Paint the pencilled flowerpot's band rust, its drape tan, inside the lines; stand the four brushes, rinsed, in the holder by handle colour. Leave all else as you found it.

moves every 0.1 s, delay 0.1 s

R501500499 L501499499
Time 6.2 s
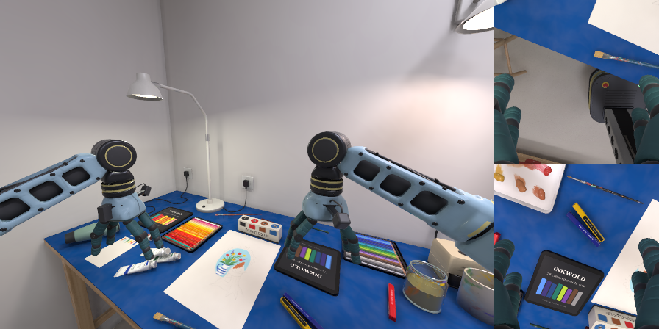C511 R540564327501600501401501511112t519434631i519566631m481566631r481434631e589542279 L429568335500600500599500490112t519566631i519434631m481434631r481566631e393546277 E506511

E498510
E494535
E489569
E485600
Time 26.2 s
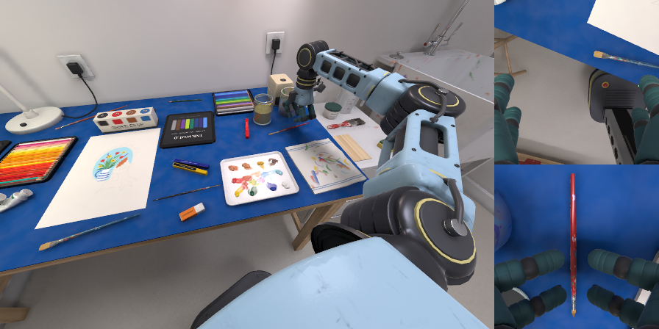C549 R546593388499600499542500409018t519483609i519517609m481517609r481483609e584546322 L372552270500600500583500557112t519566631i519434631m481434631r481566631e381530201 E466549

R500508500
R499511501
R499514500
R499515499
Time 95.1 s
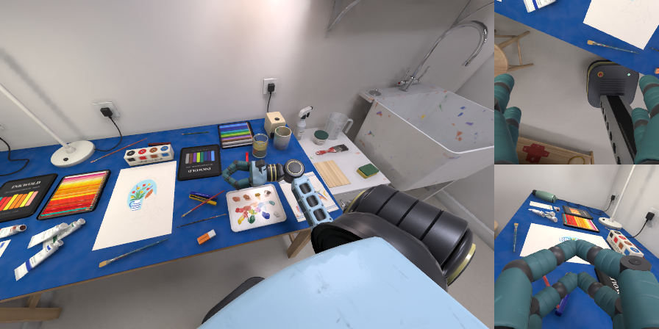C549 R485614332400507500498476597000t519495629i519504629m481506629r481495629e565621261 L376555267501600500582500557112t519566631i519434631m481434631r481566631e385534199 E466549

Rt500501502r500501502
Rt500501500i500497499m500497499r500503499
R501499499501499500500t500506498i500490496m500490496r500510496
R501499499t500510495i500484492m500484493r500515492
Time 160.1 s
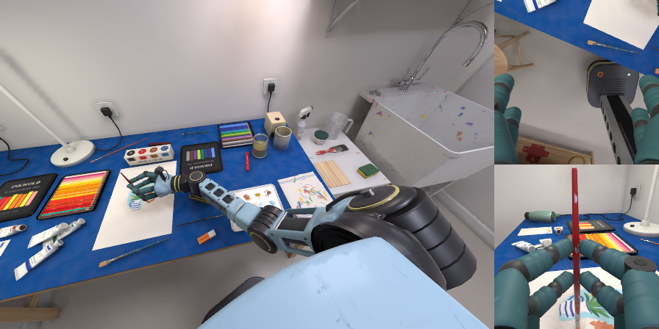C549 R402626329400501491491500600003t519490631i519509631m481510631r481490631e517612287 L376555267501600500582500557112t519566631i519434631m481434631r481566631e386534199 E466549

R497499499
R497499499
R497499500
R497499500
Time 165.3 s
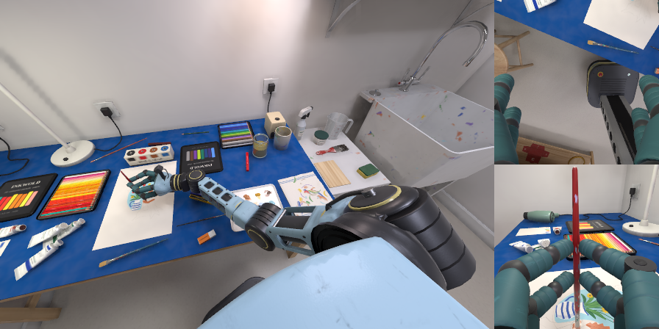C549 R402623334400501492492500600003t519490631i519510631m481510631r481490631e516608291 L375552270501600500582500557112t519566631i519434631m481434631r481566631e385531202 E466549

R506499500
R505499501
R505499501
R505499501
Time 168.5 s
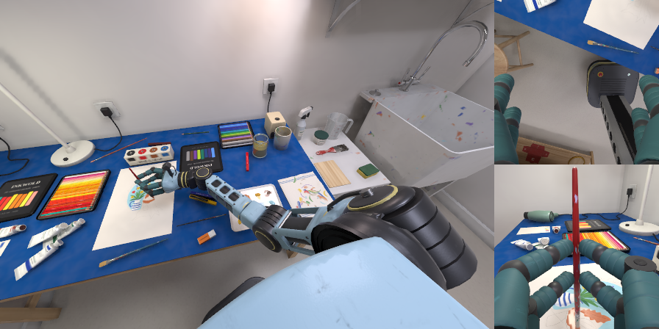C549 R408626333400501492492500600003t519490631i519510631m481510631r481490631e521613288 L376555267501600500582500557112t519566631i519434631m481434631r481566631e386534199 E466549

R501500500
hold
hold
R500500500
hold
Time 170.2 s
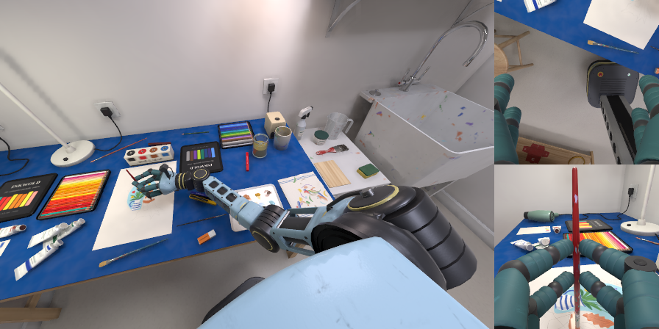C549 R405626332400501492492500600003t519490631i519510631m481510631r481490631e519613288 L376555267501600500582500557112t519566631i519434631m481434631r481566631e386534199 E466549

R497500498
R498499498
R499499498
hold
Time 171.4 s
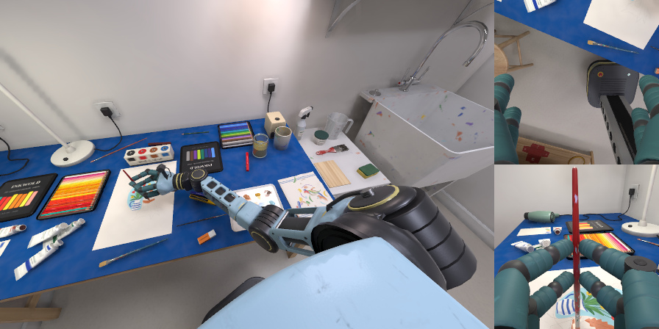C549 R404622334400501492492500600003t519490631i519510631m481510631r481490631e518610291 L375552270501600500582500557112t519566631i519434631m481434631r481566631e385531202 E466549

R512500505
R509501503
R505502501
hold
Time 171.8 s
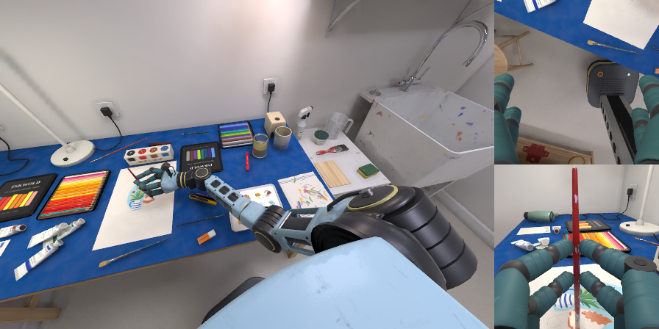C549 R408625332400501492492500600003t519490631i519510631m481510631r481490631e521614288 L376555267501600500582500557112t519566631i519434631m481434631r481566631e386534199 E466549

hold
hold
R501500500
hold
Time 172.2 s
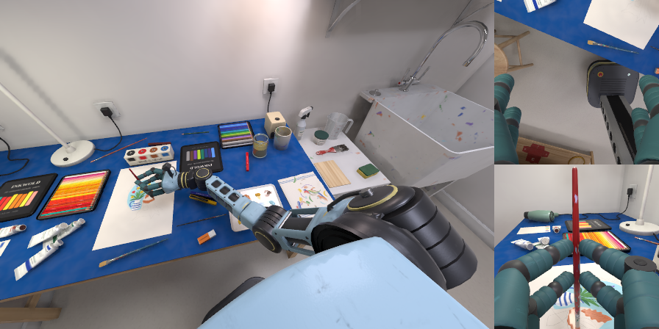C549 R408626333400501492492500600003t519490631i519510631m481510631r481490631e521614288 L376555267501600500582500557112t519566631i519434631m481434631r481566631e386534199 E466549

R500500500
R500500499
R500500498
R500500497
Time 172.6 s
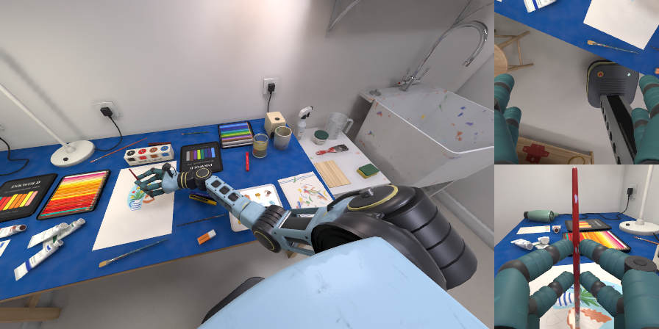C549 R408626333400501491492500600003t519490631i519510631m481510631r481490631e520613288 L376555267501600500582500557112t519566631i519434631m481434631r481566631e386534199 E466549

R500500496
R500499496
R499499495
R499499495
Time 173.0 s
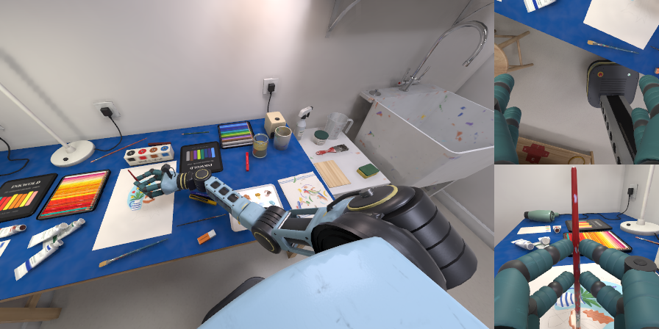C549 R407626332400501492492500600003t519490631i519509631m481510631r481490631e520614287 L376555267501600500582500557112t519566631i519434631m481434631r481566631e386534199 E466549

R499499496
R499499497
R499499498
R498499498
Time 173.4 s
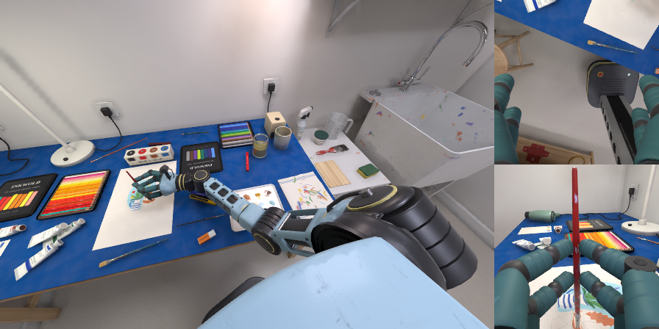C549 R406626330400501492492500600003t519490631i519510631m481510631r481490631e520614287 L376555267501600500582500557112t519566631i519434631m481434631r481566631e386534199 E466549

R498499498
R498499498
R498499498
R498499498
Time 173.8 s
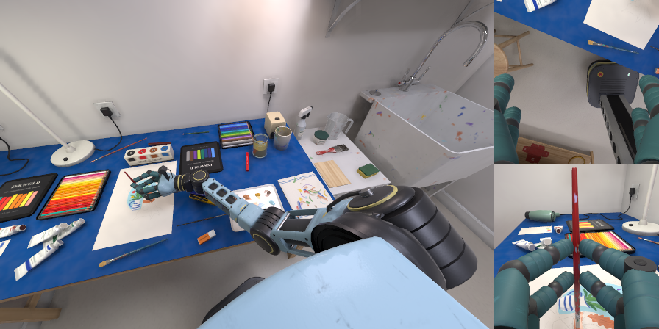C549 R405626330400501491492500600003t519490631i519510631m481510631r481490631e519613287 L376555267501600500582500557112t519566631i519434631m481434631r481566631e386534199 E466549

R497499499
R497499499
hold
hold
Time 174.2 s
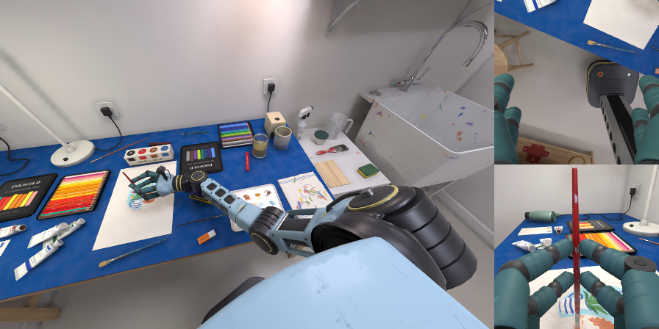C549 R404626329400501491491500600003t519490631i519510631m481510631r481490631e518613287 L376555267501600500582500557112t519566631i519434631m481434631r481566631e386534199 E466549

hold
hold
hold
R501500498
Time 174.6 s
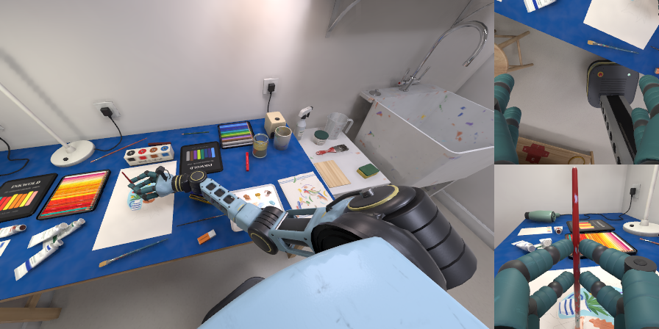C549 R404626329400501491491500600003t519490631i519510631m481510631r481490631e518613287 L376555267501600500582500557112t519566631i519434631m481434631r481566631e386534199 E466549

R500500498
R498499497
R498499498
R498500498
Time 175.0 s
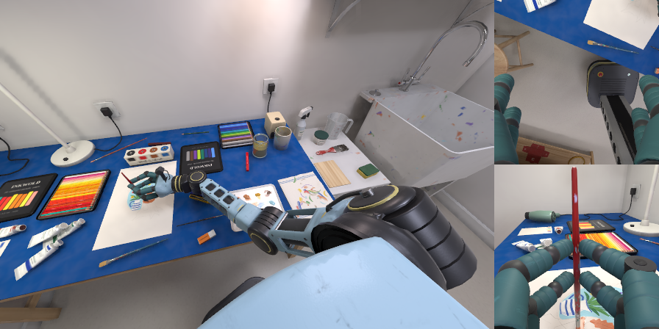C549 R403626329400501492492500600003t519490631i519510631m481510631r481490631e517612287 L376555267501600500582500557112t519566631i519434631m481434631r481566631e386534199 E466549

R498500499
R498500499
R497500499
R497499499
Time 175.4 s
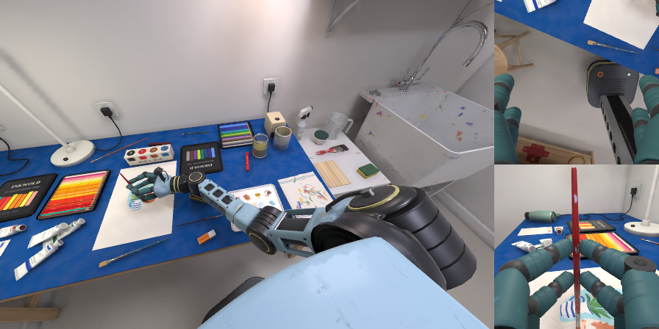C549 R402627328400501492492500600003t519490631i519509631m481510631r481490631e516612287 L376555267501600500582500557112t519566631i519434631m481434631r481566631e386534199 E466549

R497498499
R498498500
R498498500
hold
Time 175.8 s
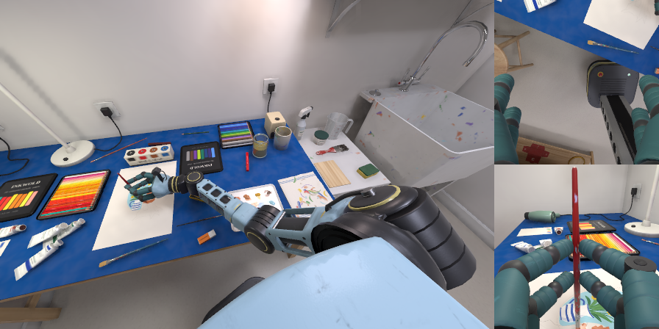C549 R400623332400501492492500600003t519490631i519510631m481510631r481490631e514608290 L375552270501600500582500557112t519566631i519434631m481434631r481566631e385531202 E466549

hold
hold
hold
R500499500
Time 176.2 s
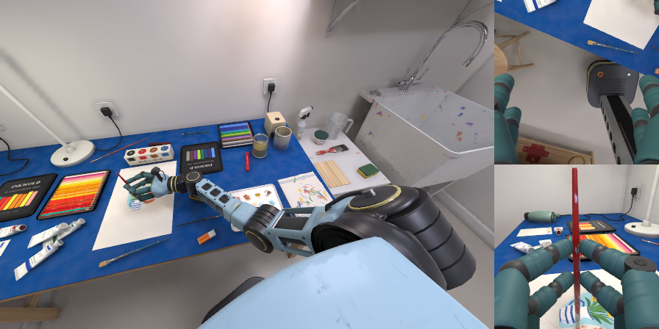C549 R399623332400501492492500600003t519490631i519510631m481510631r481490631e514608290 L375552270501600500582500557112t519566631i519434631m481434631r481566631e385531202 E466549

R499499501
R497499501
R497500501
R497499500
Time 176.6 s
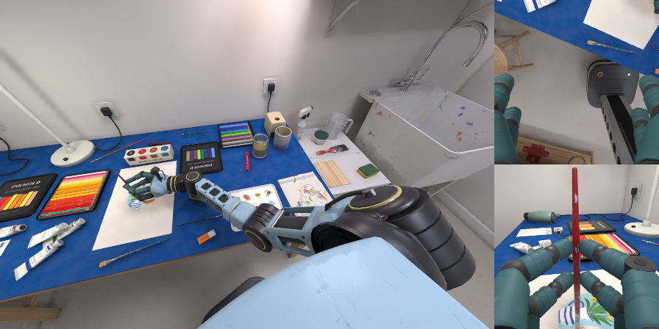C549 R399626329400501491491500600003t519490631i519510631m481510631r481490631e513610288 L376555267501600500582500557112t519566631i519434631m481434631r481566631e386534199 E466549

R498499500
R499498500
R500498501
hold
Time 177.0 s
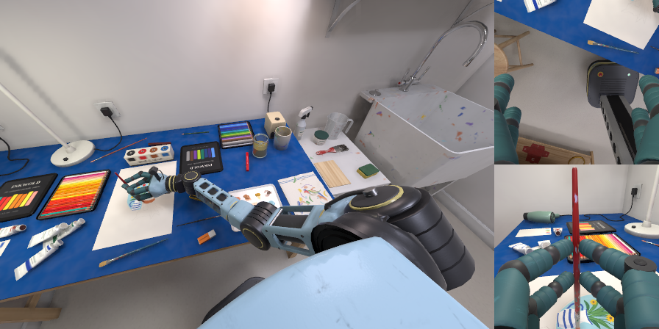C549 R397623332400501492492500600003t519490631i519510631m481510631r481490631e512606291 L375552270501600500582500557112t519566631i519434631m481434631r481566631e385531202 E466549

hold
R501498499
R501497499
R501496499
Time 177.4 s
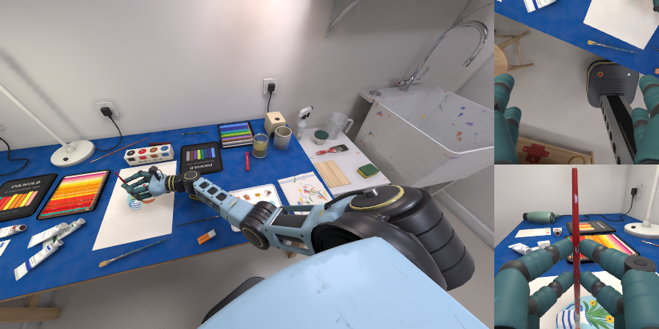C549 R397623332400501492492500600003t519490631i519510631m481510631r481490631e512606291 L375552270501600500582500557112t519566631i519434631m481434631r481566631e385531202 E466549

R502496499
hold
hold
hold
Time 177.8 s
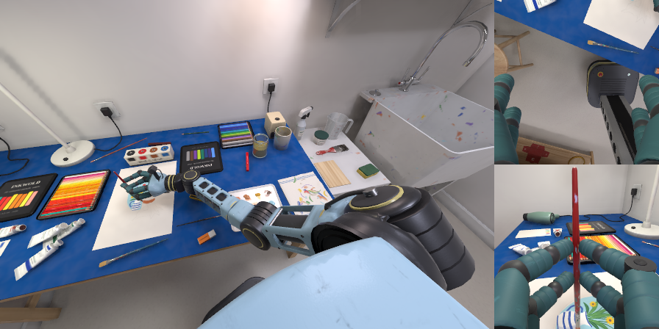C549 R397622332400501492492500600003t519490631i519510631m481510631r481490631e512606291 L375552270501600500582500557112t519566631i519434631m481434631r481566631e385531202 E466549

hold
R501500500
R500501499
R501501499
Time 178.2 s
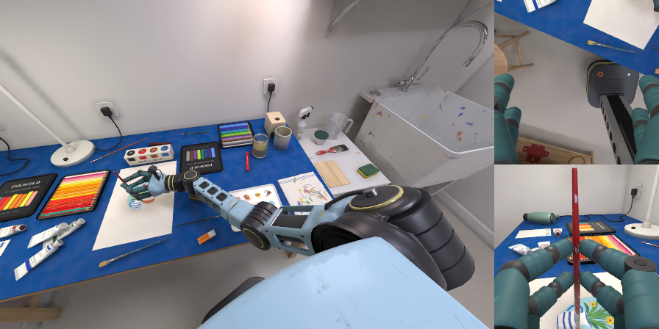C549 R397622332400501492492500600003t519490631i519510631m481510631r481490631e512606291 L375552270501600500582500557112t519566631i519434631m481434631r481566631e385531202 E466549

R502501499
hold
R503500499
R503500498
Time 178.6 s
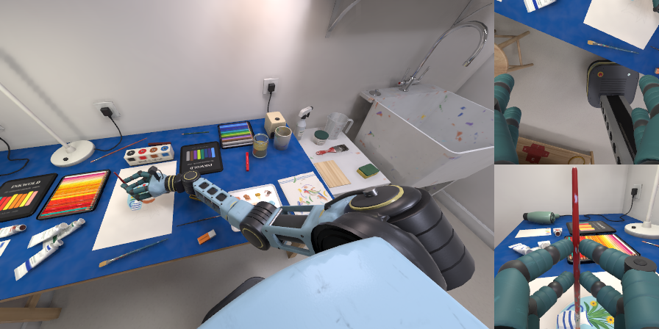C549 R397623332400501492492500600003t519490631i519510631m481510631r481490631e512606291 L375552270501600500582500557112t519566631i519434631m481434631r481566631e385531202 E466549

R503500498
R504500498
R504500498
R505500499
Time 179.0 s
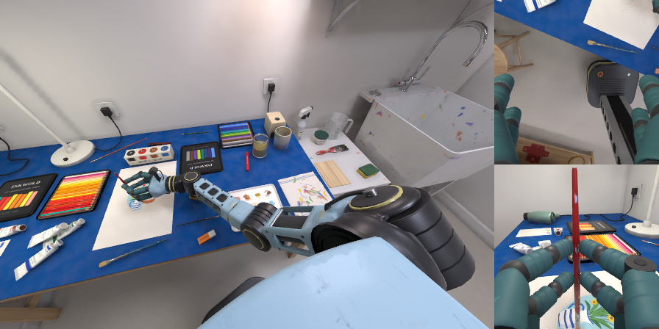C549 R398623332400501492492500600003t519490631i519510631m481510631r481490631e513607290 L375552270501600500582500557112t519566631i519434631m481434631r481566631e385531202 E466549

R505499499
R505499499
R505499499
R506500500
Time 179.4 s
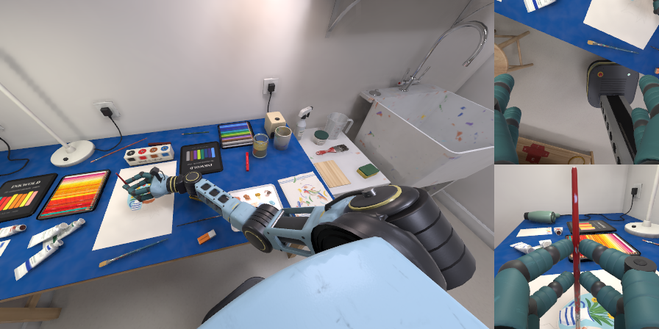C549 R400626328400501492492500600003t519490631i519510631m481510631r481490631e514611287 L376555267501600500582500557112t519566631i519434631m481434631r481566631e386534199 E466549

R506500500
R506500500
R505499500
hold
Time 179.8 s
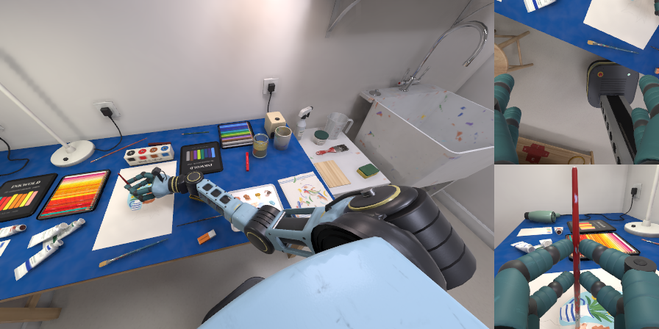C549 R400623332400501492492500600003t519490631i519510631m481510631r481490631e515608289 L375552270501600500582500557112t519566631i519434631m481434631r481566631e385531202 E466549

hold
R501498500
R501497500
R501496500
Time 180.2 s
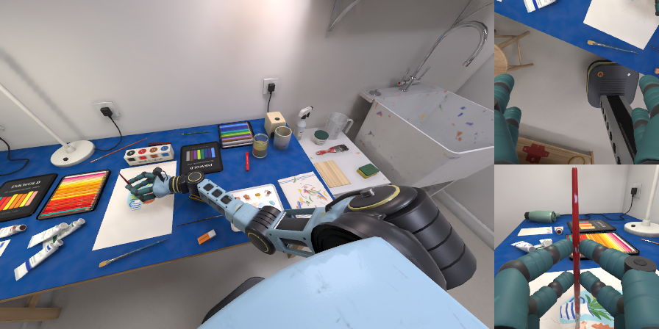C549 R401626328400501492492500600003t519490631i519510631m481510631r481490631e516612287 L376555267501600500582500557112t519566631i519434631m481434631r481566631e386534199 E466549

R502495500
R505496503
R509497506
R514499510
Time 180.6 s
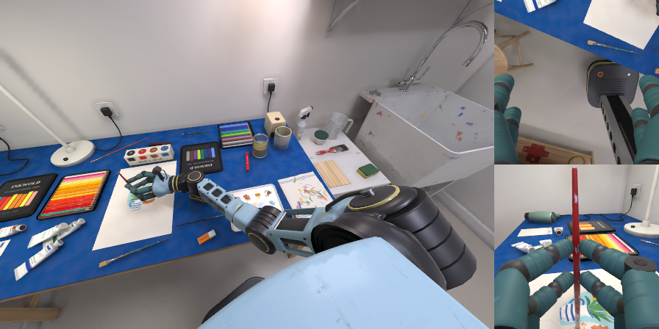C549 R401622332400501492492500600003t519490631i519510631m481510631r481490631e516609290 L375552270501600500582500557112t519566631i519434631m481434631r481566631e385531202 E466549

R517499512
R517498512
R514498509e509501508
R509500506
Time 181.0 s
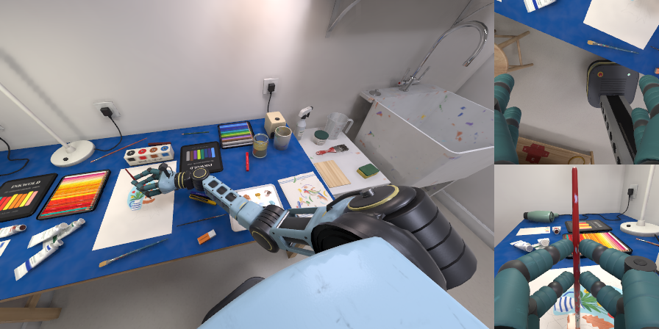C549 R407625333400501492492500600003t519490631i519510631m481510631r481490631e520613289 L376555267501600500582500557112t519566631i519434631m481434631r481566631e386534199 E466549

R505502503
hold
hold
hold
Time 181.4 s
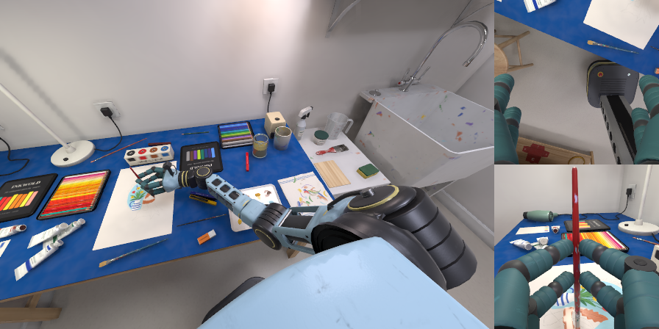C549 R408626334400501491491500600003t519490631i519510631m481510631r481490631e521613289 L376555267501600500582500557112t519566631i519434631m481434631r481566631e386534199 E466549

hold
R501499499
R500499499
R500499498
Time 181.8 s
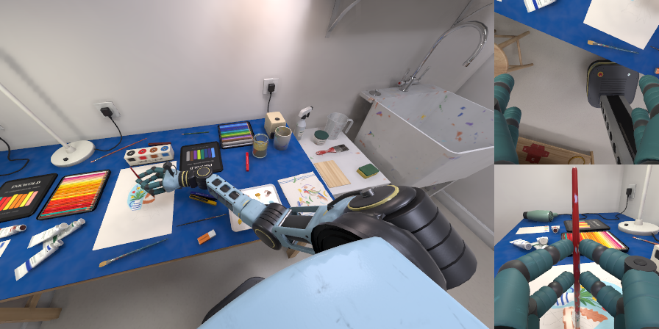C549 R408626334400501492492500600003t519490631i519510631m481510631r481490631e521613289 L376555267501600500582500557112t519566631i519434631m481434631r481566631e386534199 E466549

R500500498
hold
R501501498
R501500498
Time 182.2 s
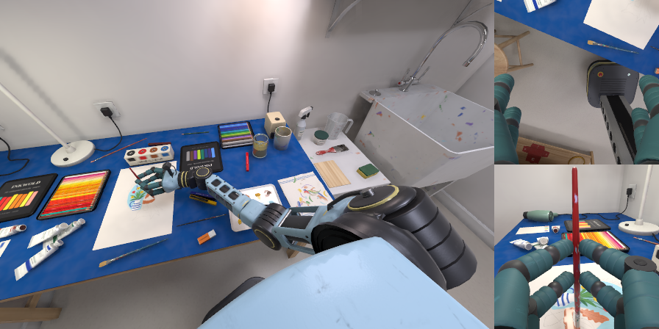C549 R408626334400501492492500600003t519490631i519510631m481510631r481490631e520613289 L376555267501600500582500557112t519566631i519434631m481434631r481566631e386534199 E466549

hold
hold
hold
R500499498
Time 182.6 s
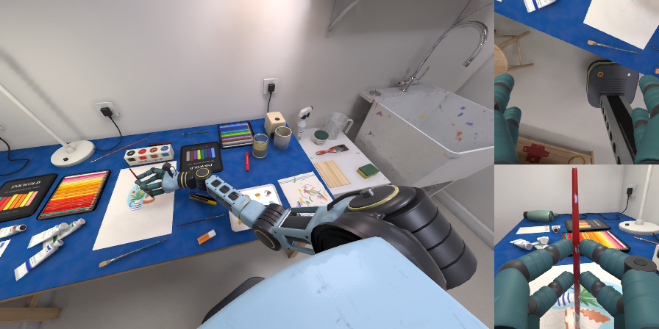C549 R408626333400501492492500600003t519490631i519510631m481510631r481490631e520613289 L376555267501600500582500557112t519566631i519434631m481434631r481566631e386534199 E466549

hold
R499500497
hold
R499499497
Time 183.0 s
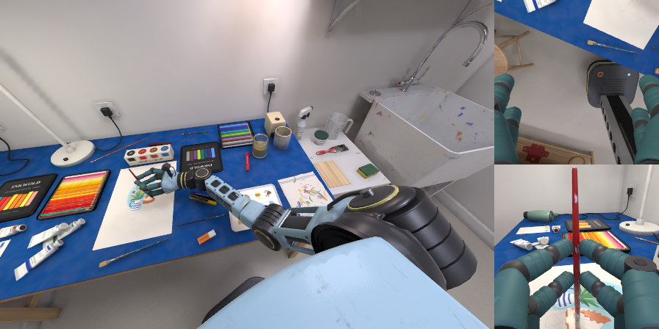C549 R407626333400501492492500600003t519490631i519510631m481510631r481490631e520613289 L376555267501600500582500557112t519566631i519434631m481434631r481566631e386534199 E466549

R499499497
R499499497
R499499498
R499499498
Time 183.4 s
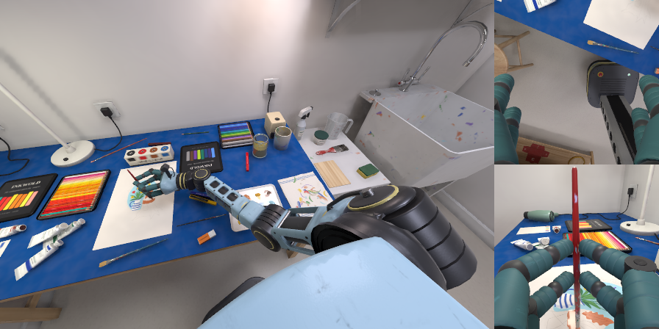C549 R406626332400501492492500600003t519490631i519510631m481510631r481490631e520613288 L376555267501600500582500557112t519566631i519434631m481434631r481566631e386534199 E466549

hold
R500499498
hold
R501498499
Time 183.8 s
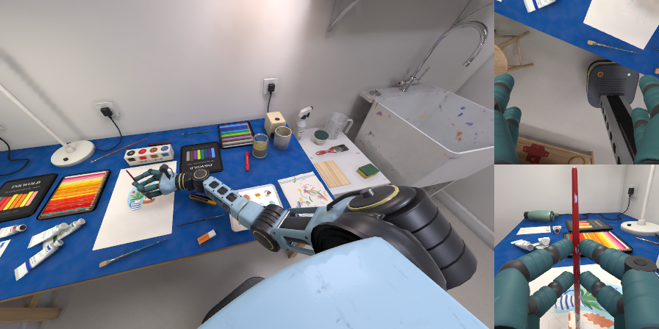C549 R406626331400501492492500600003t519490631i519510631m481510631r481490631e519613288 L376555267501600500582500557112t519566631i519434631m481434631r481566631e386534199 E466549

R501498500
R502497501
R502496501
hold
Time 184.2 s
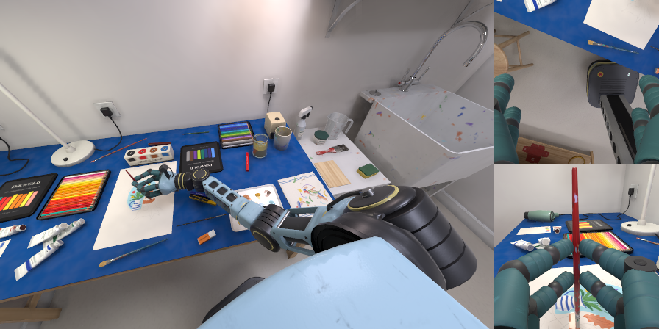C549 R406626332400501492492500600003t519490631i519510631m481510631r481490631e519613288 L376555267501600500582500557112t519566631i519434631m481434631r481566631e386534199 E466549

hold
hold
hold
R503495499
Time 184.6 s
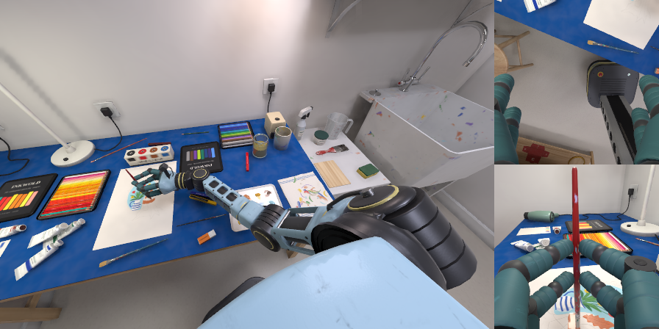C549 R406625332400501492492500600003t519490631i519510631m481510631r481490631e520613288 L376555267501600500582500557112t519566631i519434631m481434631r481566631e386534199 E466549

R504490500500501500500
R507483501
R510477503500502500500
R515473505500503500500
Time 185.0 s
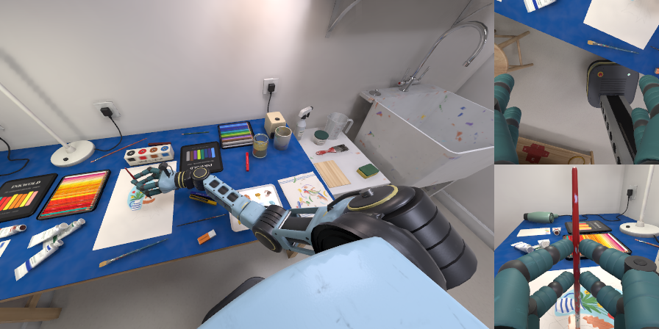C549 R406619335400502493493500600003t519490631i519510631m481510631r481490631e521611291 L375552270501600500582499557112t519566631i519434631m481434631r481566631e385531202 E466549

R518472507500504501500
R522476509500505501500
R524480511500505501500
R526485513500506501500
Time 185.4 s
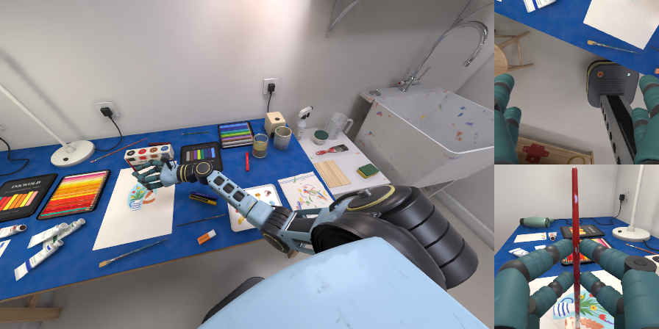C549 R413614335400502497497500600003t519490631i519510631m481510631r481490631e529617288 L376555267501600500582499557112t519566631i519434631m481434631r481566631e386534199 E466549

R528486515500506501500
R530487516500506501500
R532487517500506500500
R533488518501506500500
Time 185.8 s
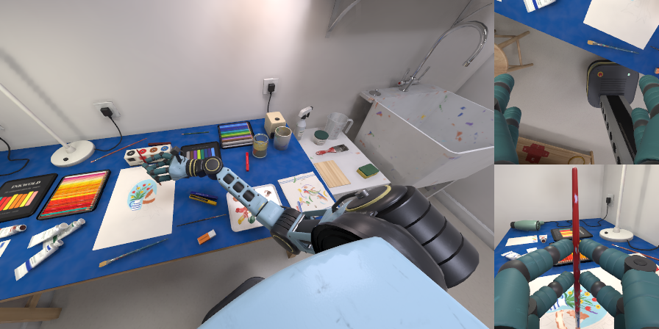C549 R422609340400501504504500600003t519490631i519510631m481510631r481490631e536619288 L376555267501600500582499557112t519566631i519434631m481434631r481566631e386534199 E466549

R534489518500506500500
R535490520500506501500
R537491522500507501500
R538492523500507501500
